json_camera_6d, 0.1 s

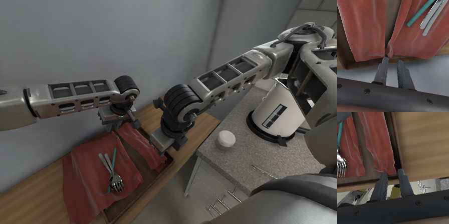R -12 120 403, -19 66 73, 70 -43 57, 23. L -222 61 496, -48 61 63, -70 17 -70, 20. Base. Head -22 45. Camera 449, 0 -71 -71
{"right": {"position": [-0.012, 0.120, 0.403], "rotation": [-0.688, -0.618, 0.380, 0.699, -0.427, 0.573], "gripper": 0.023}, "left": {"position": [-0.222, 0.061, 0.496], "rotation": [0.536, 0.770, -0.344, -0.696, 0.173, -0.697], "gripper": 0.020}, "base": [0.000, 0.000, 0.000], "head": [-0.384, 0.785]}

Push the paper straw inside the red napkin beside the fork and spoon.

{"right": {"position": [-0.012, 0.120, 0.403], "rotation": [-0.689, -0.618, 0.380, 0.700, -0.428, 0.572], "gripper": 0.023}, "left": {"position": [-0.226, 0.061, 0.485], "rotation": [0.492, 0.789, -0.367, -0.776, 0.207, -0.596], "gripper": 0.023}, "base": [0.000, 0.000, 0.000], "head": [-0.383, 0.785]}
